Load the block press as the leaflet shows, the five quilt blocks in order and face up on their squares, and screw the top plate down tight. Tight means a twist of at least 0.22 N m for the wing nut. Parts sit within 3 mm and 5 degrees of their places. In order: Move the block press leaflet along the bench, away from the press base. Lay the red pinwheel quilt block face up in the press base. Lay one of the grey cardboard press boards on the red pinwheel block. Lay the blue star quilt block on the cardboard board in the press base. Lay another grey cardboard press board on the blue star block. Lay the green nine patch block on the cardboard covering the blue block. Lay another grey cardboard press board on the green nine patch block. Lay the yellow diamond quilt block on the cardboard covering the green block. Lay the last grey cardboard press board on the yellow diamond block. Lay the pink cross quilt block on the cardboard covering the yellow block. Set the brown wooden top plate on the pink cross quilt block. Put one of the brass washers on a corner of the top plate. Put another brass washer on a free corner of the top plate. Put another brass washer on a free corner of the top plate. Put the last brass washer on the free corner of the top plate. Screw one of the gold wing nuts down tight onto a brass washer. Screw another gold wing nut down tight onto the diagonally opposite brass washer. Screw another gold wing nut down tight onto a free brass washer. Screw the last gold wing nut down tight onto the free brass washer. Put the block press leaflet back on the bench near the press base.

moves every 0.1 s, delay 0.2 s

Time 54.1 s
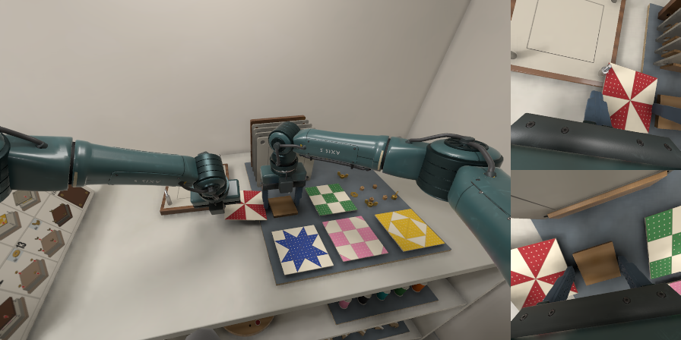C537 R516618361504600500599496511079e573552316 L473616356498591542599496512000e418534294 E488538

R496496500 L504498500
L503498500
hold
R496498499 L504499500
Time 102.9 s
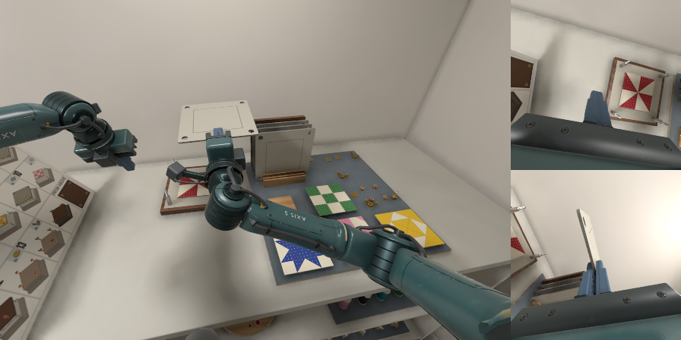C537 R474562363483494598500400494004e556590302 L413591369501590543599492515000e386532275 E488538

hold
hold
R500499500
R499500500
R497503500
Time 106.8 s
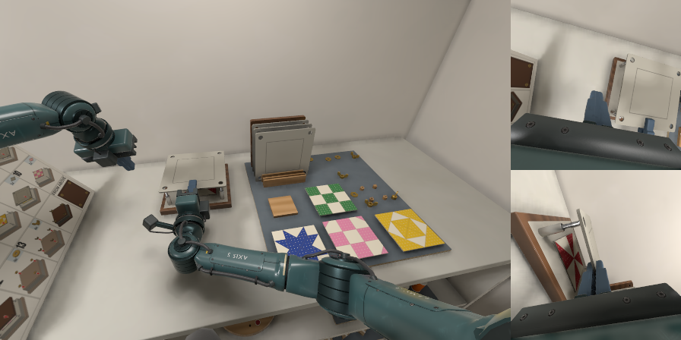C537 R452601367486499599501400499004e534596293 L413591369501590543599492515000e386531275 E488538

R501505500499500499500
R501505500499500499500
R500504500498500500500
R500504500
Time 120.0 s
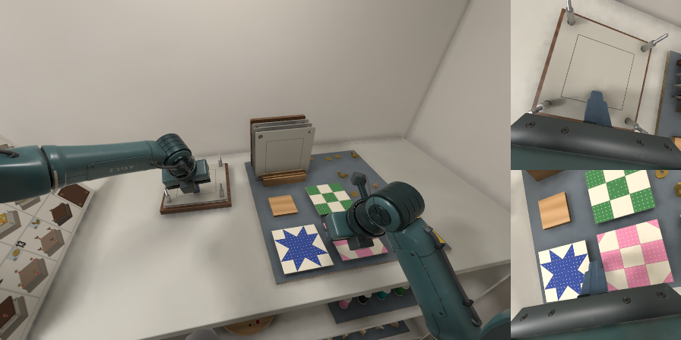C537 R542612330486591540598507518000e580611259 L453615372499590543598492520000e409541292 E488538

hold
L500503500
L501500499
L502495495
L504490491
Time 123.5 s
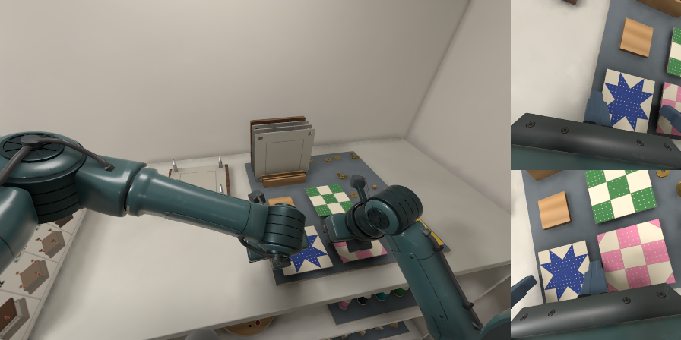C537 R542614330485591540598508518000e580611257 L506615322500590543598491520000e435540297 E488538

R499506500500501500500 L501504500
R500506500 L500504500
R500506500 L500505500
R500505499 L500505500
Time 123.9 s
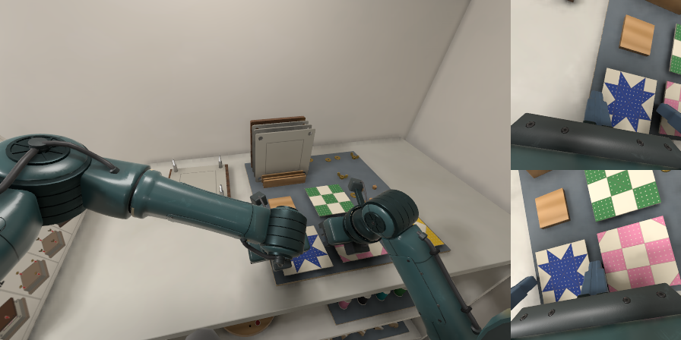C537 R541616330485591540598508517000e580611256 L507617322499590543598492519000e436540298 E488538

R500505499 L500505501
R500504500 L500505500e502499500
R500503500e500503500 L500504500
R500502500
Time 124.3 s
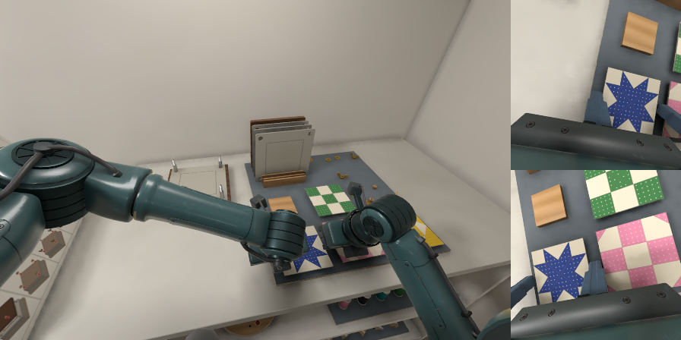C537 R541619330485591540598508517000e580612254 L507619322499590543598492519000e437542298 E488538

hold
L500500500
hold
hold
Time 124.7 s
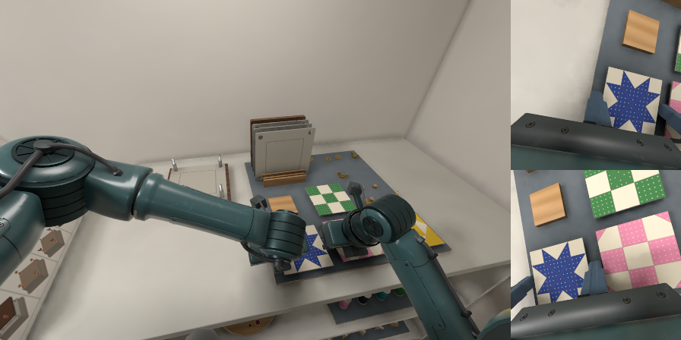C537 R541619330485591540598508517000e580612254 L507619322499590543598492519000e437541298 E488538

R498500500 L502500500
R496500499 L505500501
R494500499 L506500501
R494500499 L506500501
R493500498 L507500501
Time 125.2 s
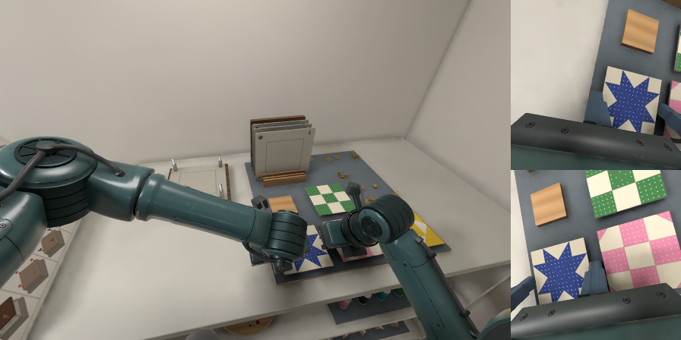C537 R541619330486591540598508517000e580612254 L508619323499590543598492519000e438541298 E488538

hold
R494501499
R494501499 L506500500500501498500
hold
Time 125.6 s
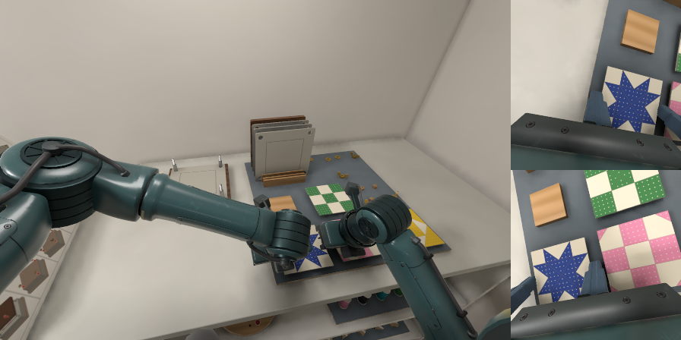C537 R540618330487591540598507516000e579612254 L508619323497590542598494520000e439541298 E488538

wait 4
R494500498 L506499500
R494499498
R494497498 L506497500
R494496499 L506495500
R494494499 L506493500
R494493499 L506492501
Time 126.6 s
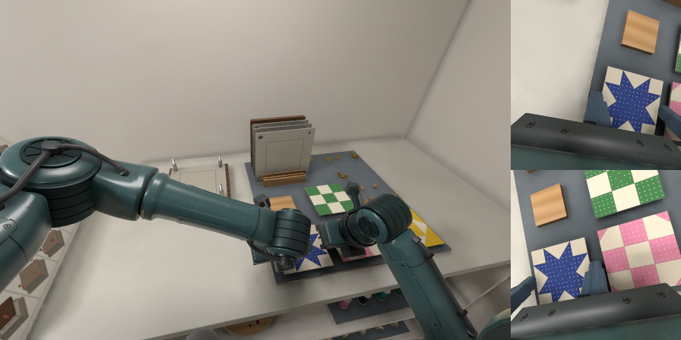C537 R540618330487591540598507516000e579612255 L508619323497591542598494520000e439541298 E488538

R493493500 L504491502
R491494501 L503492503
R489495502 L501493504
R487496504 L500495505
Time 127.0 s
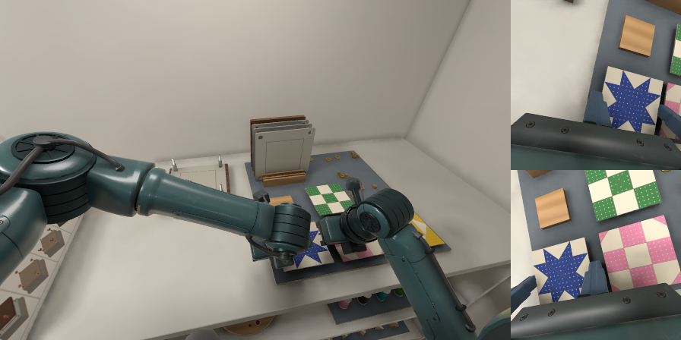C537 R540615330487591540598507516000e579611257 L507616323497591542598494520000e438540298 E488538

R487497504 L499495506
R486497505 L498495506
R486497505 L498495506
R486496505 L498496507
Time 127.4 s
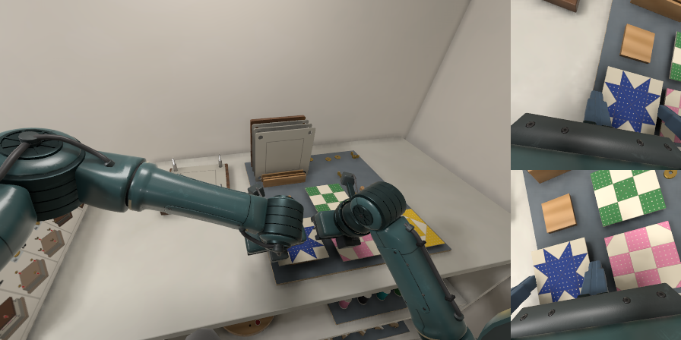C537 R537613333487591540598507516000e577611261 L504614325497591542598494520000e436539297 E488538

R486497505 L498496507
R485497505 L498495507
R485497505 L498495506
R486497505 L499496506
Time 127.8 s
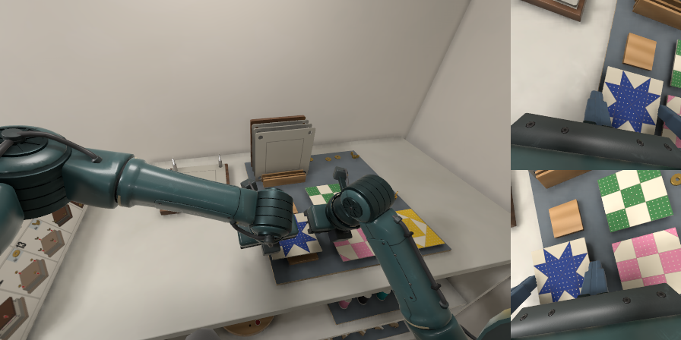C537 R534612335487591540598507516000e574611265 L501613328497591542598494520000e432538297 E488538

R487497505 L499496506
R486497505 L499495507
R485497505 L498495507
R485497505 L498495507
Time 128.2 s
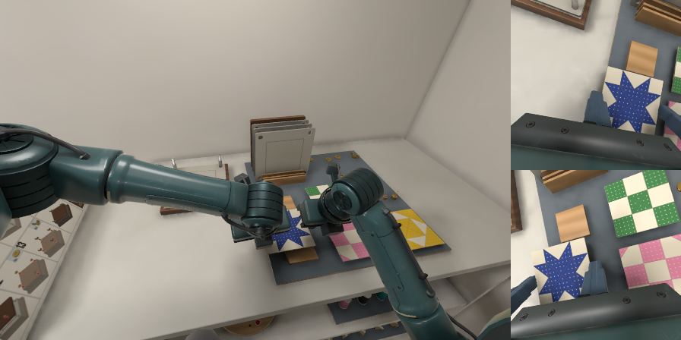C537 R530611338487591540598507516000e571610269 L498612331497591542598494520000e429537297 E488538

R486497505 L498495507500502498500
R486496505 L499495507
R486497504 L499496506
R486497504500499502500 L499496506
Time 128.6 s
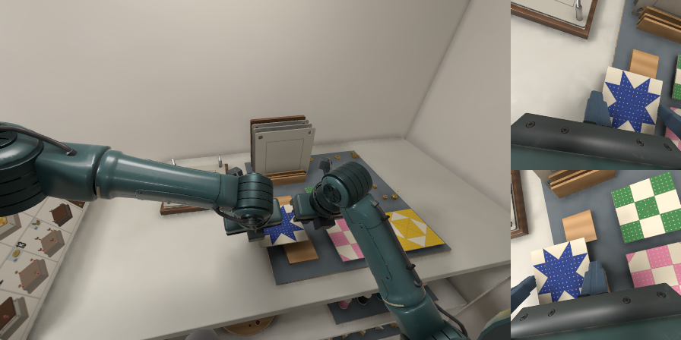C537 R527610341487591540598507516000e568610273 L494611334497591542598494519000e426536296 E488538

R486497505 L499495507
R485496505 L498495507
R485496505 L498495507
R486497504 L499495506
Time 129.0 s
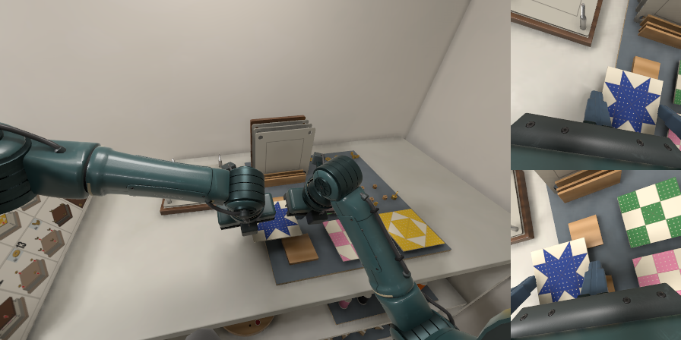C537 R524608344488591540599507515000e565609276 L491609337497591542598494519000e423535296 E488538

R486497504 L499495506
R486497505 L499496506
R485497506 L499495507
R485497505 L499495507
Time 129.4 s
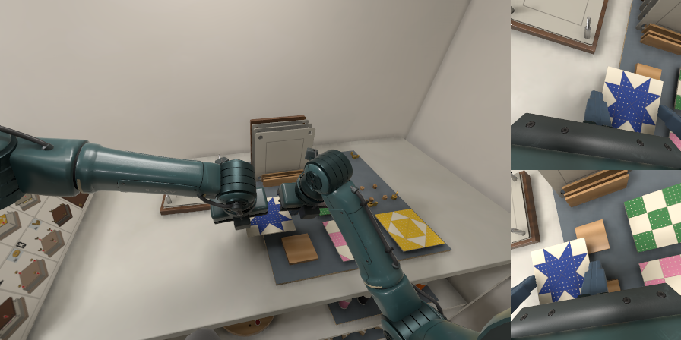C537 R520607346488591540599507515000e562608279 L487608339497591542598494519000e420535295 E488538

R486497505 L499495507
R486496505 L499496506
R486496504 L499496506
R485496504 L499495507
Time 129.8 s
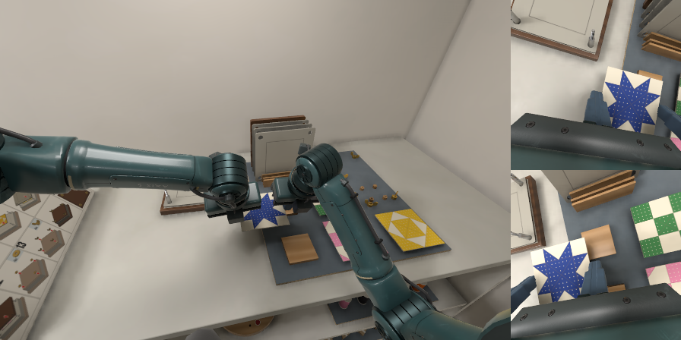C537 R517606349488591540599507515000e560606282 L484607342497591542598494519000e418534294 E488538

R485497504500499502500 L499495507
R485497505 L499496506
R485496505 L499496506
R486497505 L499495506
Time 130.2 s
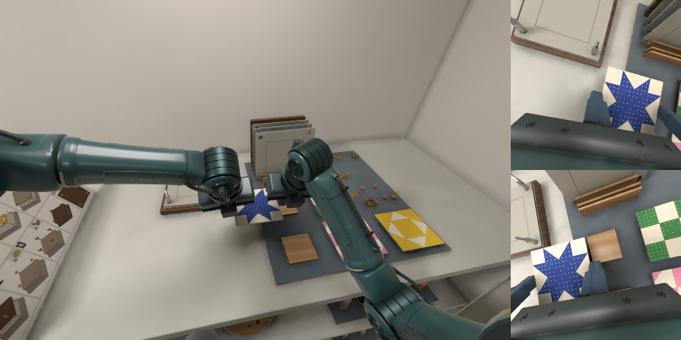C537 R513605352488591540599507515000e557605285 L481606345497591542598494519000e416534294 E488538

R486497505 L499495507501502498500
R486497504 L500496507
R485496504 L499496507
R485496505 L499495507
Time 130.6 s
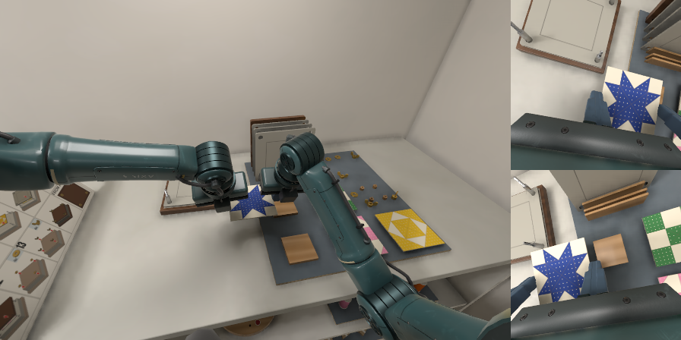C537 R510603354488591540599507515000e554603288 L477604347497591542598494519000e413533293 E488538

R485496505 L499495507
R485497505 L499495507
R485497505 L499495506
R485497504 L500495506
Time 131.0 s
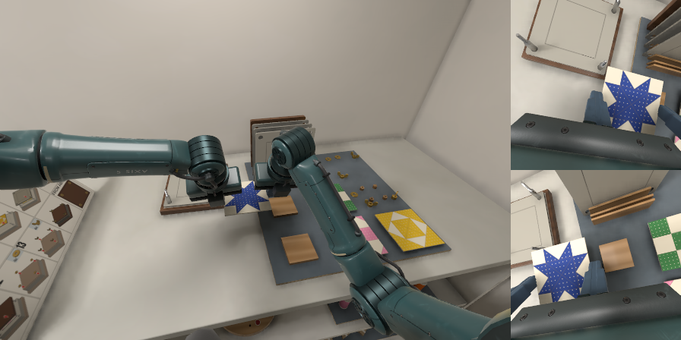C537 R507602357488591540599507515000e551601290 L474603350497591542598494519000e412533292 E488538

R485496504 L500495507
R485496505 L499495507
R485496505 L499495507500502497500
R485496505 L500495507
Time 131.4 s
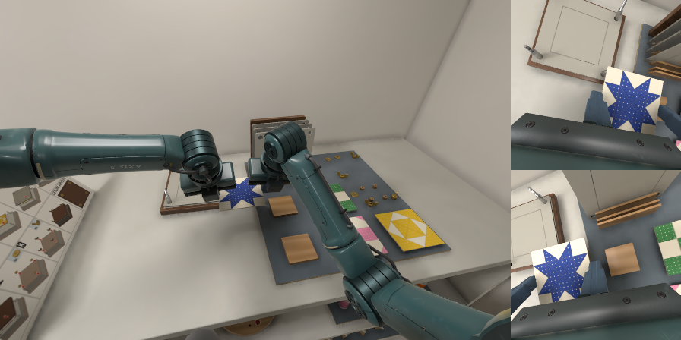C537 R503601360488591540599507515000e548599293 L470602353497591542598495519000e410533291 E488538

R486497504500499502500 L500496506
R487497503 L501496505
R488497502 L502496505
R489498501 L504497503
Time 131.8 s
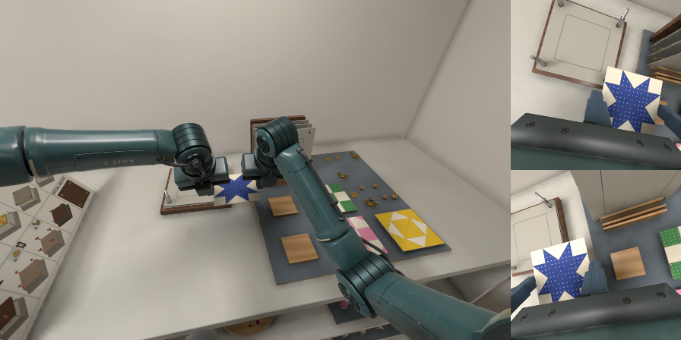C537 R500600362488591540599507514000e545597295 L467601355498591542598494518000e408533291 E488538

L506498502
hold
hold
hold
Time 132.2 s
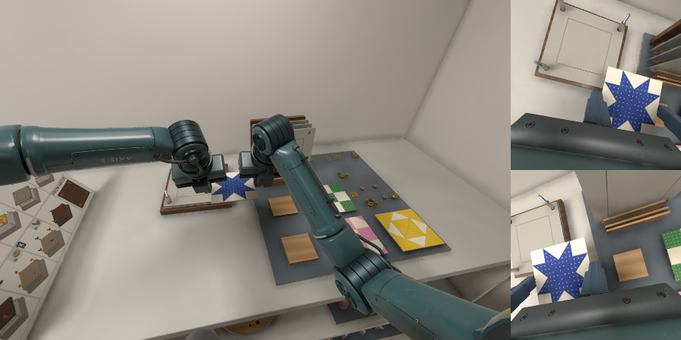C537 R499599363488591540599507514000e544596296 L466600357498591542598494518000e407532290 E488538

R492499499 L507499500
R491499499 L506499501
R490499500 L504499502
R488499502 L503498503
R486499504 L501498505
R485499504 L500499506501502498500
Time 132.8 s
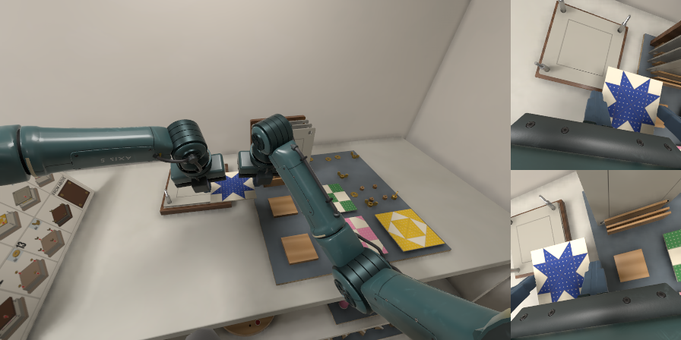C537 R498599364488591540599507514000e543596296 L465600357498591542598494518000e407533290 E488538

R484499504 L499499507
R484499505 L499499507
R484499505 L499498507
R485499504 L499499506
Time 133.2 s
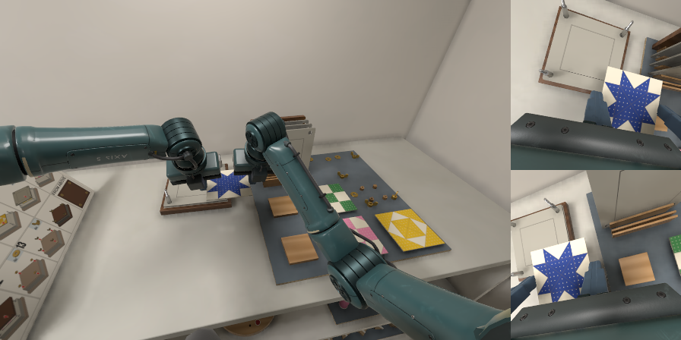C537 R495599366488591540599507514000e541594298 L462600360498591542598494518000e406533290 E488538

R485499503500499502500 L500499506
R485499504 L500499506
R484499505 L499498507
R484499505 L499499507
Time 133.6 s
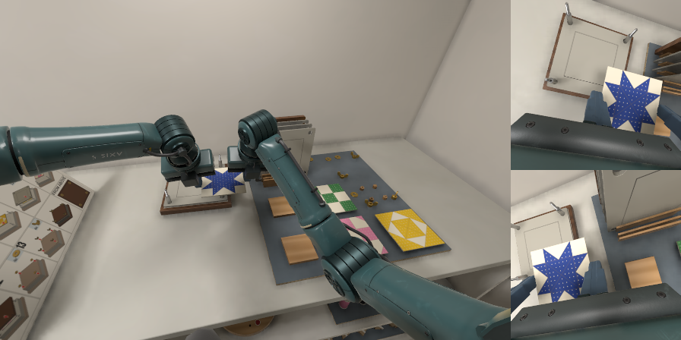C537 R491599369488591540599507514000e538592299 L458600362498591542598494518000e405534289 E488538

R484498504 L499499507
R484498504 L499499507
R484499505 L499498506
R484499505 L499498507
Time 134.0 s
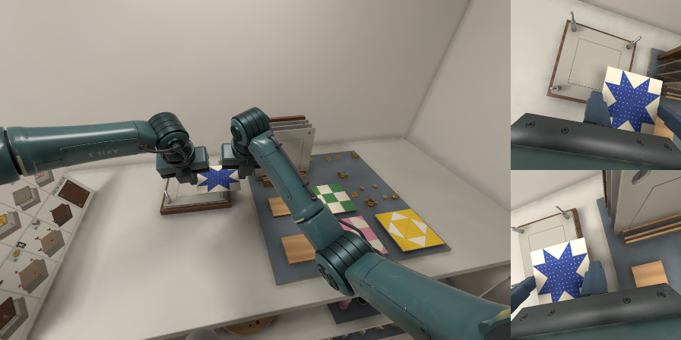C537 R487599372488591540599507514000e535589301 L454600365498591542598494518000e404534289 E488538

R484499504500499502500 L499498507
R484499504 L499499507
R484498504 L499499507501502498500
R484498505 L499499507
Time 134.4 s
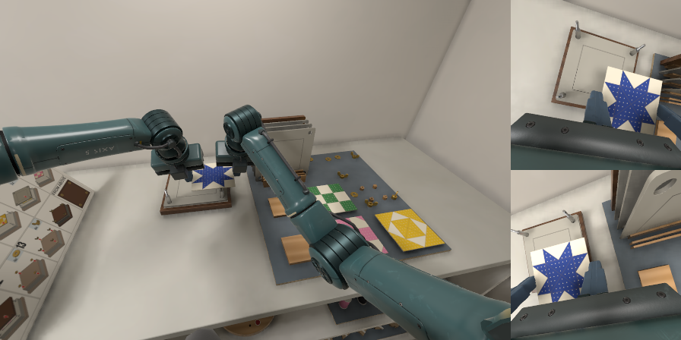C537 R484599375488591540599507514000e532587302 L451600368498591542598494518000e404535289 E488538

R484499504 L500499507
R484499504 L500499507
R484499504 L500499507
R485498504 L500499506
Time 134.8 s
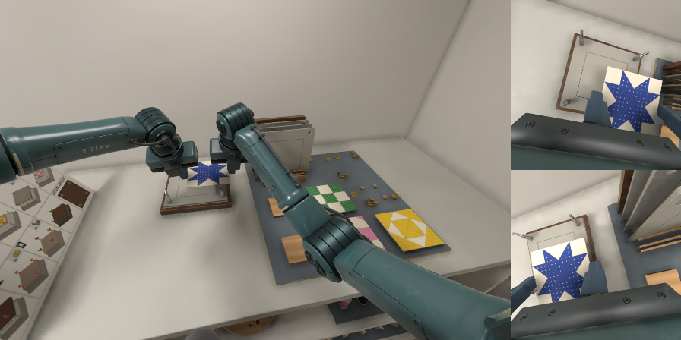C537 R480599377488591541599507513000e529583303 L447600371498591542598494517000e403536288 E488538

R485498504 L500499506
R484499504 L500498507500502498500
R484499504 L500498508
R484498505500499502500 L500499507
